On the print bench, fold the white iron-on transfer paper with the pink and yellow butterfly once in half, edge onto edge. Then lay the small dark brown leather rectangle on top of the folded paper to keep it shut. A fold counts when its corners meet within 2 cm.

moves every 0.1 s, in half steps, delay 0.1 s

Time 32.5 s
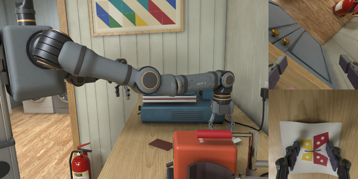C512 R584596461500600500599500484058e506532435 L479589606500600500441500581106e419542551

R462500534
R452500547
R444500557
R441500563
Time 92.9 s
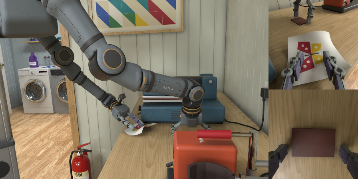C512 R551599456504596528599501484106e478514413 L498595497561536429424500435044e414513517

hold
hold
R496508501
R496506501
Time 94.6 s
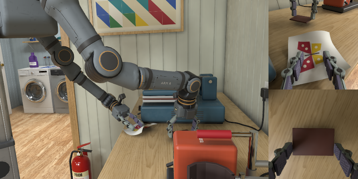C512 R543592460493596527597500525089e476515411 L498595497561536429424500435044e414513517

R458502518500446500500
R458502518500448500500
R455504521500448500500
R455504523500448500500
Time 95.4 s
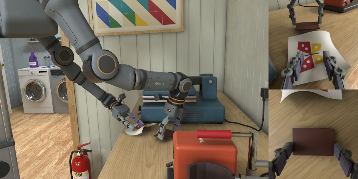C512 R530594467480596519569500572089e473517418 L498595497561536429424500435044e414513517

R465510525
hold
hold
hold
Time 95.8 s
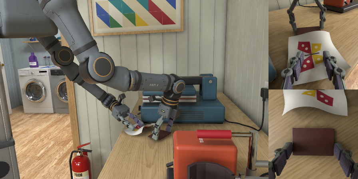C512 R525596471479596518566500575089e469518421 L498595497561536429424500435044e414513517

hold
R486496512
R473494524
R464490532
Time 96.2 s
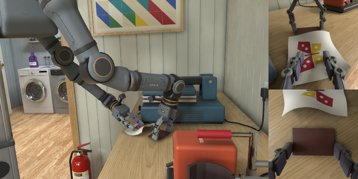C512 R525596472479596519566500575089e469518421 L498595497561536429424500435044e414513517

R462484532
R468476527
R471470524
R473468520500500502500
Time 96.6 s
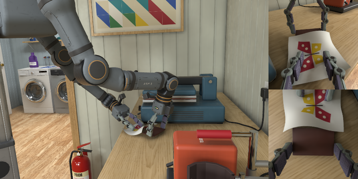C512 R520594477480596518567500575089e465520423 L498595497561536429424500435044e414513517

R475466520
R475468520
R475470520
R473474520
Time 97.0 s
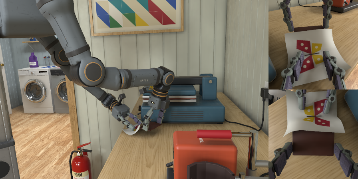C512 R516589480479596519567500575089e461521424 L498595497561536429424500435044e414513517

R475478520
R482484515
hold
hold
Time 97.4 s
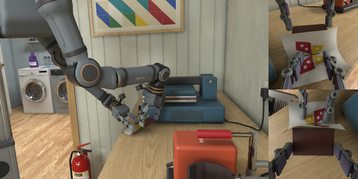C512 R512586483479596519567500575089e458522425 L498595497561536429424500435044e414513517

hold
hold
R494496503
R489496506
R485494508
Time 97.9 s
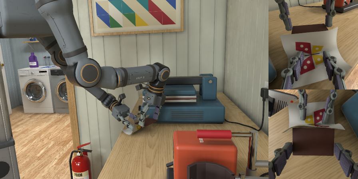C512 R512585483479596519567500575089e458522426 L498595497561536429424500435044e414513517

R481494511
R480496513
R480498515
R480498515
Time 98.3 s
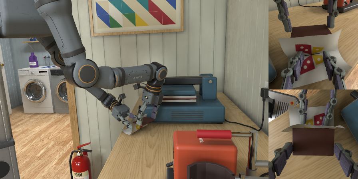C512 R510585485479596519567500575089e456522427 L498595497561536429424500435044e414513517

R482498515
R482498513
R485498510
hold
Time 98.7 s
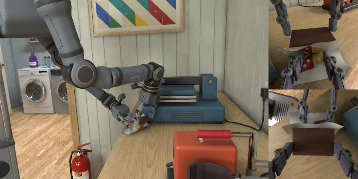C512 R507585487479596518566500575089e454522429 L498595497561536429424500435044e414513517

hold
hold
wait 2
R496498503500498498500 L496494499502500502500
R493498505 L492494501
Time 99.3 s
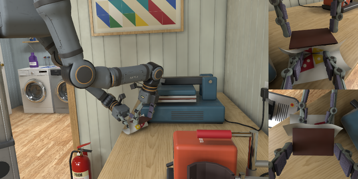C512 R506585488479596519566500575089e453522429 L498595497561536429424500435044e414513517

R489500508 L489494506
R487502508 L485494510
R487504510 L484496514
R487504510 L486496514
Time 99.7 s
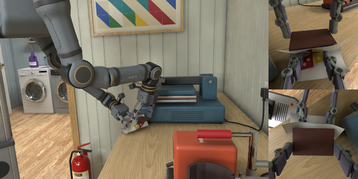C512 R505585489479596518566500575089e452522430 L497595498560537429424500435044e410515514

R487504510 L486498514
R489504508 L488498512
L489498508
hold
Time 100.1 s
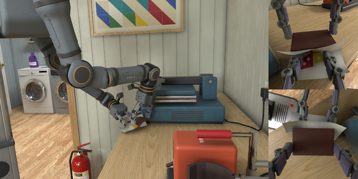C512 R504586491479596518566500575089e451522431 L495595500560537429424500435044e408516515

hold
hold
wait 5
R498494498500504500500 L501498496500498500500
R497492496500508502500 L505498493
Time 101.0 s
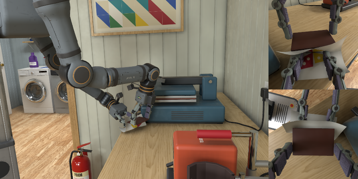C512 R503586491479596518566500575089e450522432 L495595500560537429424500435044e408517515

R495490497500512502500 L508498489
R495490495500512502500 L510498486
R495490497500512500500 L510498484
R495488497500512500500 L510498484
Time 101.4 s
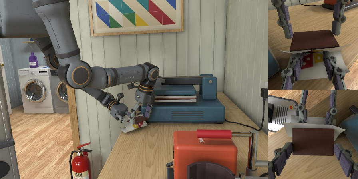C512 R503585490480596520570500571089e450522431 L496595499561537430424500434044e409516515

R494488499500512500500 L508498485
R492490499500512500500 L508496489
R490492501 L504496489
R490494501500506500500 L503496493
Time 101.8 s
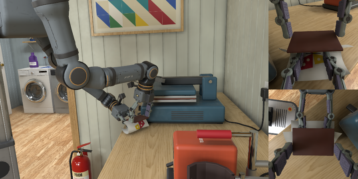C512 R502584490481596521575500566089e448523430 L498595497561537430424500434044e411515515

R489496506
R489496506
R491498505
hold
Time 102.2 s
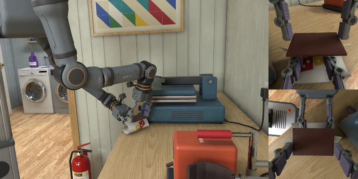C512 R501583491481596521576500565089e447523430 L499595496561537430424500434044e412514515

hold
hold
R500492498500502498500
R500488498
R503482495
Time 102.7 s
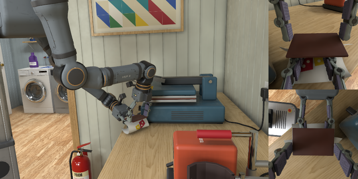C512 R501583491482596521576500565089e446523430 L499595496561537430424500434044e412514515

R506480489
R514478482
R521478475
R528482468
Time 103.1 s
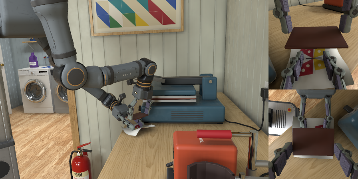C512 R502580490482596521577500564089e446523429 L498595496561537430424500434044e412514515

R533486461
R534492457
R532494459
R524498468
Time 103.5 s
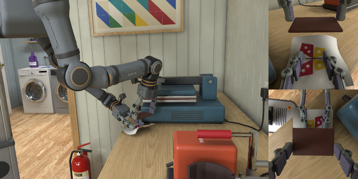C512 R507578484482596521577500564089e451523425 L499595496561537430424500434044e412514515

hold
R503498493
hold
hold
R502498498500498500500 L496492501500500498500
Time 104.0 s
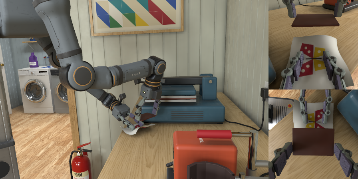C512 R510578481482596521577500564089e454523421 L499595496561537430424500434044e412514515

R505498493 L494486501
R514498484 L491482505
R519500475500498500500 L483480511
R527502466 L473482522
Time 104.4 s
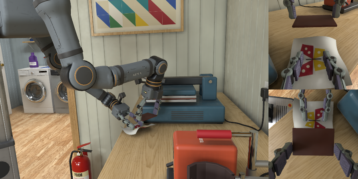C512 R511578479482596521576500565089e455523421 L498593497561537430424500435044e410516513

R534506459 L464486532
R538510454 L457490539
R539516452 L455494541
R537524452 L455500541
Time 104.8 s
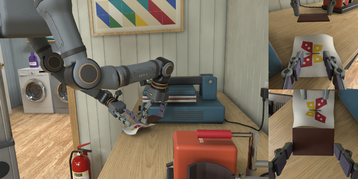C512 R517580473481596521576500566089e460522416 L493592502561537430425500434044e403519511

R536528456 L461502536
R531530461 L468508529
R524532470 L479510521
R515530478 L486514512
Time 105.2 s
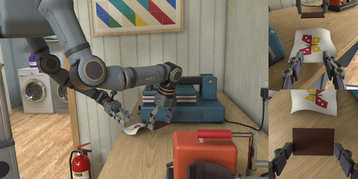C512 R523584466481596521576500566089e464520412 L487592507561537430425500434044e398520513

R508526487 L493512507
R503516492 L494508503
hold
hold
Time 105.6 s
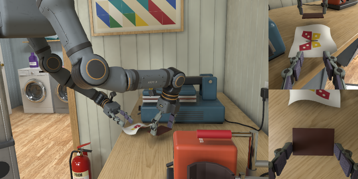C512 R525589464482596521576500566089e466519411 L486594509561536430425500434044e400520516

hold
hold
R498500500 L499500496
R498504500 L501502494
R498506500 L504504489
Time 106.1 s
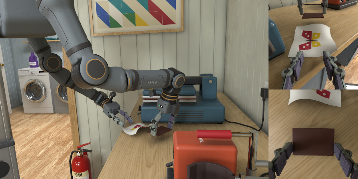C512 R525589464482596521576500565089e466519411 L486595509561536430425500434044e400520516

R498508500 L508502487
R498508498 L512500482
R496510499 L515498478
R496508499 L517498475
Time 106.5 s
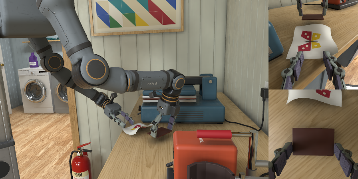C512 R525591464482596521576500565089e466519411 L488595506561536430424500434044e402519516

R496508501 L517500475
L515498478
R498504502 L514498482
L510498486
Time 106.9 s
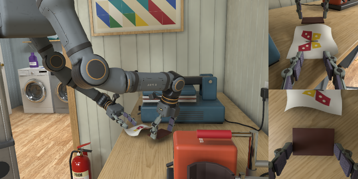C512 R524592464482596521576500566089e466519412 L491596503561536430424500434044e404518515

R496502501 L507498491
L503498493
hold
hold
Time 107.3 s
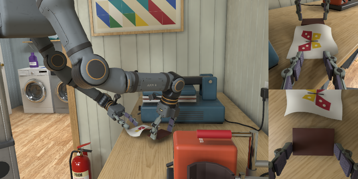C512 R524593464482596521576500566089e466520412 L492596501561536430424500434044e406517515

hold
R491498507
R482498515500502500500
R477496522 L498498498
R475492524
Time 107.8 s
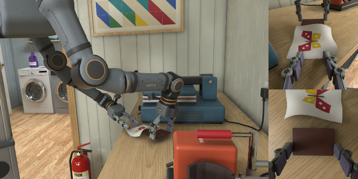C512 R523593465482596521576500565089e465520412 L492596501561536430424500434044e406517515

R477482524
R479474521
R479466521
R479464521
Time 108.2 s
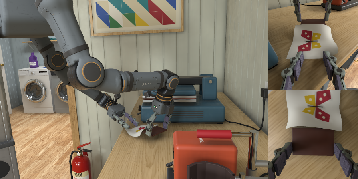C512 R520590469482596521576500565089e462521414 L492596501561536430424500434044e406517515

R475464524
R475468526
R473474526
R477480526
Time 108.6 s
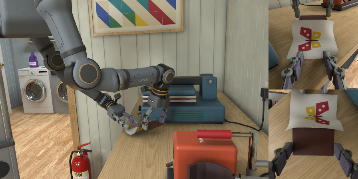C512 R516585473482596521576500565089e460522415 L492596501561536430424500434044e406517515

R481486519
hold
hold
hold
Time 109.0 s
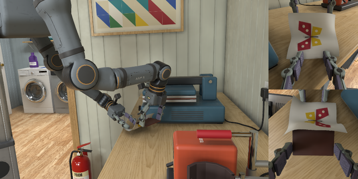C512 R514583476482596521576500565089e457522417 L492596501561536430424500434044e406517515

hold
R503502493 L498498498500502502500
R510508486502498502500
R517514479
R521518475 L498498500
R520522473 L498496500
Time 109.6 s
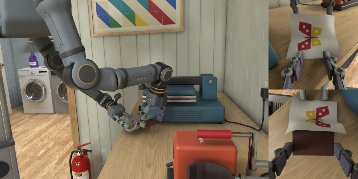C512 R515584474481596521576500565089e459522416 L492596501560537429424500435044e406517515

R519522475500500498500 L496492501
R516520482 L496488501
R508516489 L498482498
R503508493 L505480491
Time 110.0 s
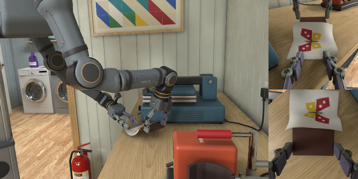C512 R518588470481596522575500566089e462521414 L492595501560537429424499435044e405518514

L514482482
L521488475
L522494472
L521502475
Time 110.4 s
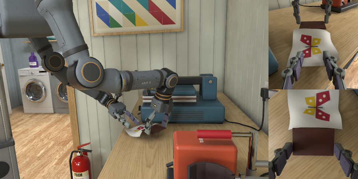C512 R519589470481596522576500566089e462521414 L494593499560537429424499435044e405518511

L515508480
L508510487
L501510494
L498506498502500500500
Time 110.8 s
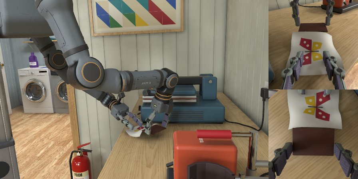C512 R519589470481596522576500566089e462521414 L497594495560537429424499435044e409516512

hold
hold
hold
hold
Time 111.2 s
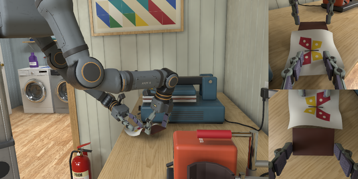C512 R519589470481596522576500566089e462521414 L497595495560537429424500435044e410516513

R500504498 L496496499
R499510496498500500500 L494494501498500498500
R499514496 L492494501
R496512499 L490496503
R493506505 L492498503
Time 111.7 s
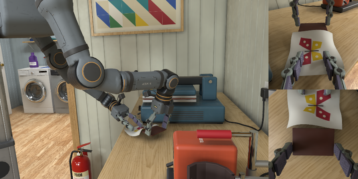C512 R519591469481596521576501566089e462521414 L497595495560537429424500435044e410516513

R489496510 L492500503
R488486512
R484476514
R483470519
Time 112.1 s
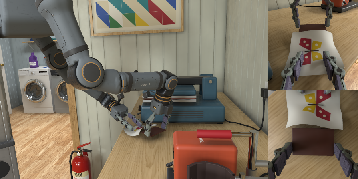C512 R518591470481596521576501566089e462521415 L496595496560536429424500435044e410516513

R479466521
R477468526
R474472528
R470478533
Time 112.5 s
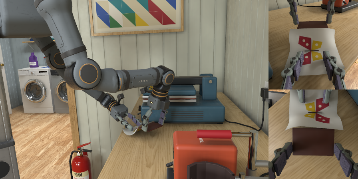C512 R516587473481596521576501566089e459522416 L496595496560536429424500435044e410516513

R470484533
R468490531
R472494528
R475496526
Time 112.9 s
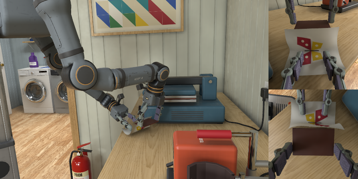C512 R512584478481596521576501566089e456523420 L496595496560536429424500435044e410516513

R481498521
R486498514
hold
hold
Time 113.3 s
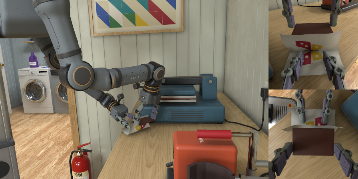C512 R508584482481596521576501566089e453523423 L496595496560536429424500435044e410516513

L498498498
R498498498
hold
hold
hold
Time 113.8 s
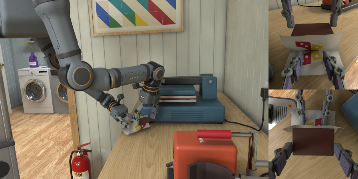C512 R508584482481596521576501566089e453523423 L496595496560536429424500435044e410516514

R487502510
R477506522502502498500
R470510529
R470508529
R472506528
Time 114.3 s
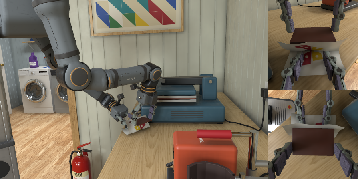C512 R505585485482596521576500565089e450523425 L496595496560536429424500435044e410516514

R473504526
hold
R489500510
hold
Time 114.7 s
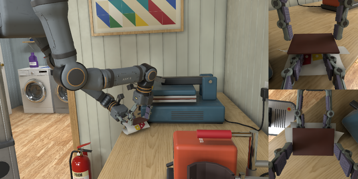C512 R502586489482596521576500565089e447523428 L496595496560536429424500435044e410516514

hold
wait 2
R496498501500498500500 L494494503502498500500
L493490505
R494500501 L485490510
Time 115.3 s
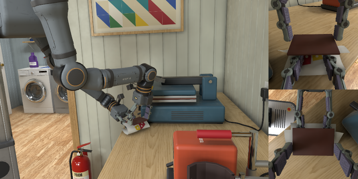C512 R501586489482596521576500565089e447523429 L496595496561536429424500435044e410516513

R494502501 L482490517
R494506503 L477494522
R494508503 L475496526
R495510505 L474498528
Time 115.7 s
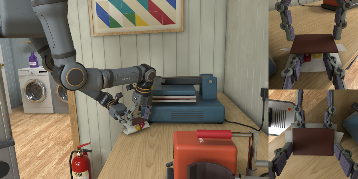C512 R501587489482596521576500566089e446523429 L494594498561537430424500434044e405518511

R495510505 L472500530
R495512505 L470500531
R494512503 L472498528
L477498522
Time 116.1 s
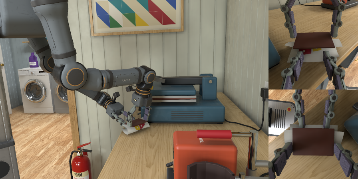C512 R500589490482596521576500566089e446523430 L490594503561537430425500434044e402519513

R496504501500500500500
hold
hold
hold
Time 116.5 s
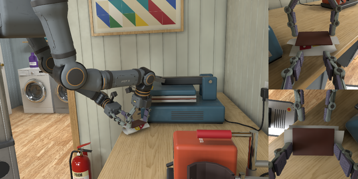C512 R500590491482596521576500566089e446523430 L487594506561537430424500434044e400520514

R498504500 L495496505
R496512503 L488494512
R497518505 L483492519
R495522505 L479488521498500500500
